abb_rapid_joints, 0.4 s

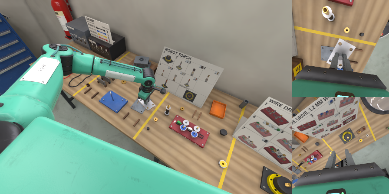R joints 96 88 -95 107 -89 91 -122, 465 -545 391, -1 0 -100, -63 -78 0, 31. L joints 74 37 -105 95 74 -68 -40, 565 189 140, 0 1 -100, -98 22 0, 15. Torso joints 832. Base. Head 21 53. Camera 124 25 815, 56 21 -80, 36 -93 0
T_ROB_R: MoveAbsJ [96.2,87.5,-95.1,107.1,-89.2,91.2,-121.7], vmax, fine, tool0;
T_ROB_R: g_MoveTo 30.8;
T_ROB_L: MoveAbsJ [74.3,37.5,-104.9,94.8,73.7,-67.6,-40.2], vmax, fine, tool0;
T_ROB_L: g_MoveTo 14.9;
Set_torso [832.2];
Set_base [0.0,0.0,0.0];
Set_head [20.9,53.2];

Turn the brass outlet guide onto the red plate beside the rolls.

T_ROB_L: MoveAbsJ [74.3,37.4,-104.9,94.7,73.8,-67.6,-40.3], vmax, fine, tool0;
T_ROB_L: g_MoveTo 0.0;
Set_base [-14.0,-126.6,9.9];
